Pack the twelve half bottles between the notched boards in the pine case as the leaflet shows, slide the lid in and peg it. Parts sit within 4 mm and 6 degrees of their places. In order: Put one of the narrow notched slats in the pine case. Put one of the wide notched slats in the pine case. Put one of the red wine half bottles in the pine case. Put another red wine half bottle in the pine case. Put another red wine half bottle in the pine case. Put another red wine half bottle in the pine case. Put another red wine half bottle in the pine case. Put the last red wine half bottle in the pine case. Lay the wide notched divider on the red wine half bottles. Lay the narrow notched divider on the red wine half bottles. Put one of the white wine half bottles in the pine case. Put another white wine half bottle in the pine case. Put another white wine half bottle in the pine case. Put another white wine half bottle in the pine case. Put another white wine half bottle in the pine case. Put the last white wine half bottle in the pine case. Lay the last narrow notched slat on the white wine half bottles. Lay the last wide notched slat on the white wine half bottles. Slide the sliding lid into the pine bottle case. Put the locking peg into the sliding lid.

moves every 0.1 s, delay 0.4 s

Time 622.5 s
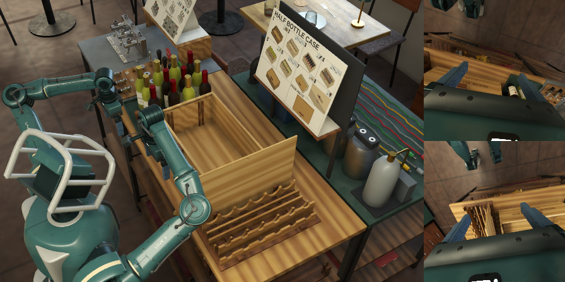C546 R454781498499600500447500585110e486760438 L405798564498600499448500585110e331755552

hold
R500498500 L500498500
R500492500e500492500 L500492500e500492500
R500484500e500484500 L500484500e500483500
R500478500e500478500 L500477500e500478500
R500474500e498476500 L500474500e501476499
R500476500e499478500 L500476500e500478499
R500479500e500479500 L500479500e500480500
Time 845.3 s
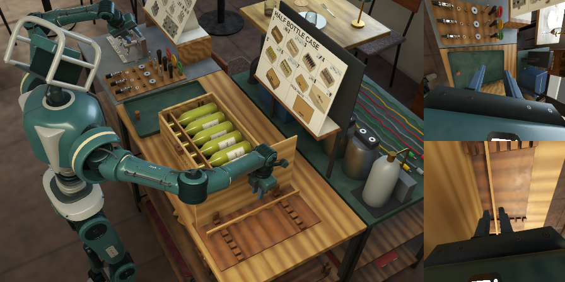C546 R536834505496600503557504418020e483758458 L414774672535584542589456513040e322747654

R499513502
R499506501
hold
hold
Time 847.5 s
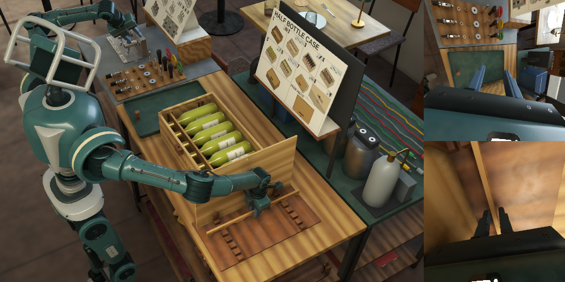C546 R535862508499600503549503413018e486770467 L414774672535584542589456513040e322747654

R500488500
R501475499
R501463497
R502453495
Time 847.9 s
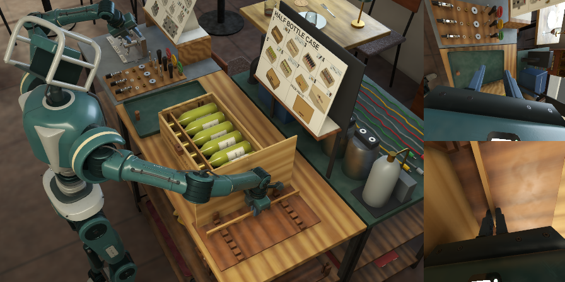C546 R536862508499600503549503413008e486770467 L414774672535584542589456513040e322747654

R503446493
R504441491
R505438490e494479489
R502438491e494479491
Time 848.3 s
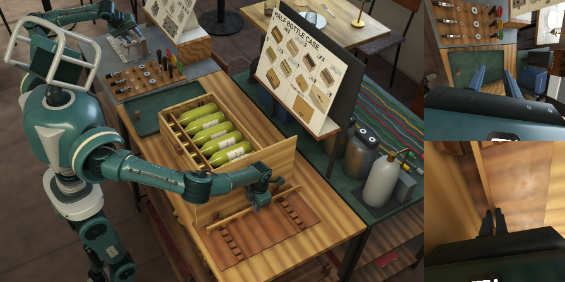C546 R536849507499600504549503413008e485764461 L414774672535584542589456513040e322747654

R499438493499501499500
R493442498499501498500
R487447505499501498500
R482453515499499498500
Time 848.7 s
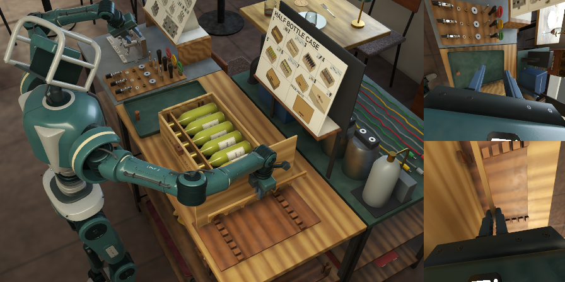C546 R537827504499600504549504413008e482757456 L414774672535584542589456513040e322747654

R480458525498495498500
R480464535498491498500e504480517
R480470543498488499500
R479477549497485500500
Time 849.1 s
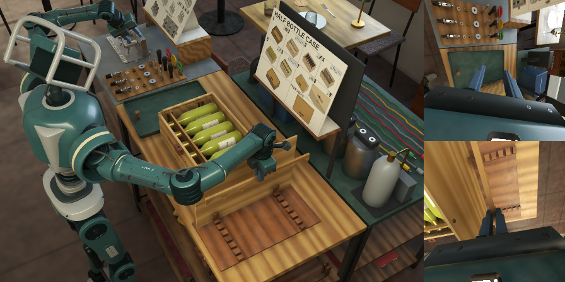C546 R535801503502600503547502412008e479750452 L414774672535584542589456513040e322747654

R479484553497483501500
R481492556498480501500
R483499557499478501500
R482506557499477502500e505494545
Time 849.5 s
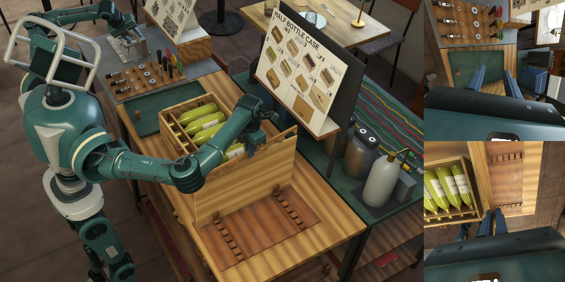C546 R525784520505600500560497420008e482741463 L414774672535584542589456513040e322747654

R481511556500475502500e503497546
R483517555500473502500
R484521555501470503500
R488524552502468502500
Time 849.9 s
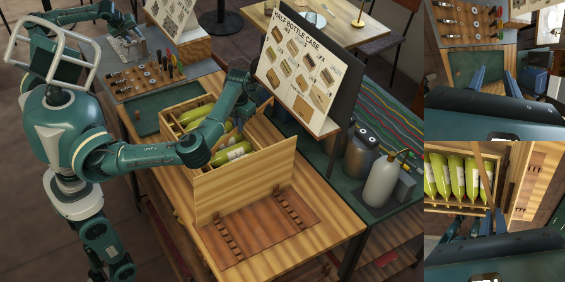C546 R518781541504600498579495439008e484738477 L414774672535584542589456513040e322747654

R491526547503468502500
R495529541504468501500
R498532535505468501500
R500534527505471500500
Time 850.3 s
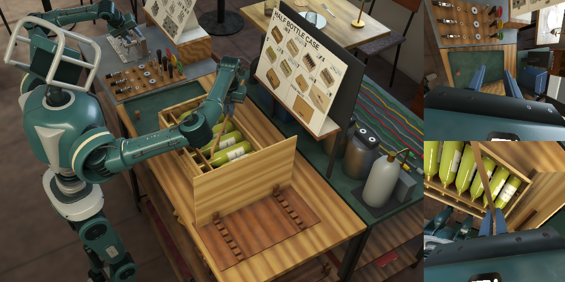C546 R510789568500600499598500482008e485740502 L414774672535584542589456513040e322747654

R500533520504476500500
R501527512503485500500
R502520506502492500500
R501512502
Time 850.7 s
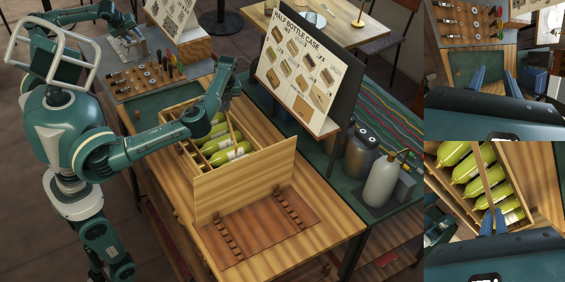C546 R508802585497600504595501531008e484750515 L414774672535584542589456513040e322747654

hold
R500501500
hold
hold
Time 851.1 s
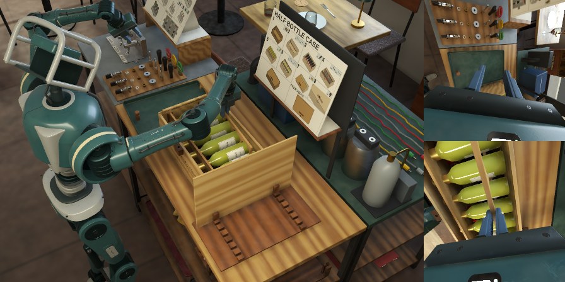C546 R509812590496600507587500549008e484754518 L414774672535584542589456513040e322747654

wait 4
R500501500
hold
hold
hold
R499502500
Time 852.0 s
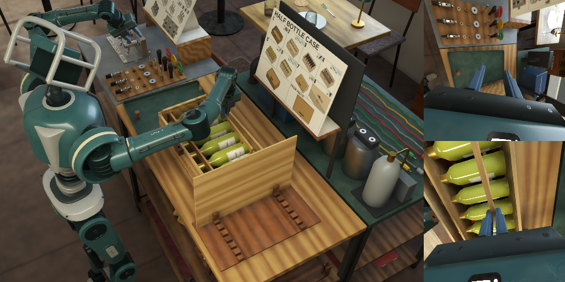C546 R509814590496600507587500550008e484755518 L414774672535584542589456513040e322747654

R499505500
R500509500
R501511499
R501511498
R501511497499500499500
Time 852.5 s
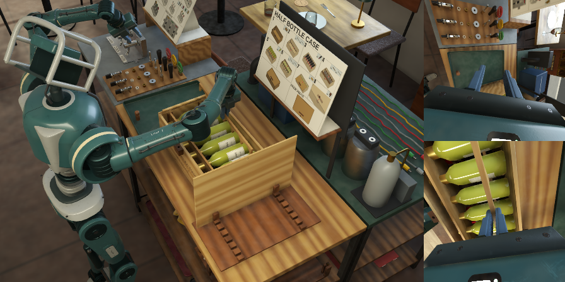C546 R509815590496600507587500550008e484755518 L414774672535584542589456513040e322747654

R501510498498500499500
R501509499497500499500
R500509500497500498500
R499511500497500498500
